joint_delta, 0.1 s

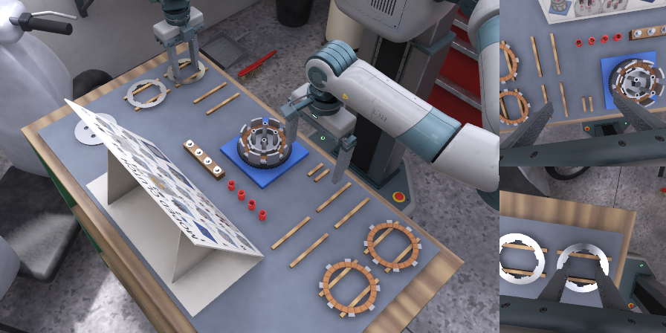R joints 72 66 -87 127 -103 84 -28, 457 -337 32, 0 0 -100, -100 0 0, 53. L joints 81 42 -81 127 87 -96 84, 478 172 126, 0 -1 -100, 0 -100 1, 128. Torso joints 729. Camera 976 531 909, -39 -45 -81, -75 66 -1

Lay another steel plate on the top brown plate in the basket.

R502501501500503502499503 L495631502521505514393500
